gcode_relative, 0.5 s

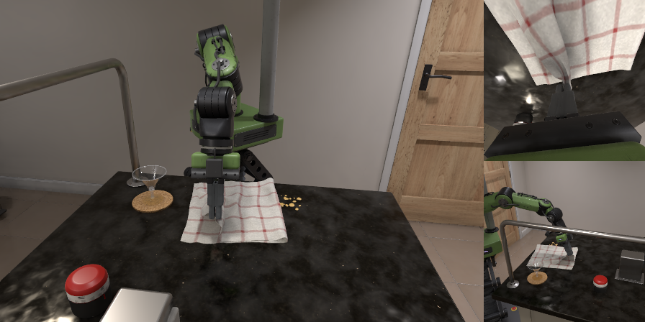R 384 505 962, 21 26 -94, -78 62 0, 2. Camera 683 976 1340, -55 -72 -42, -79 61 1

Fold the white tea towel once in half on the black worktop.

G91 G1 X35.2 Y-19.5 Z-17.0 A4.7 B-3.6 C-0.2 S3.8
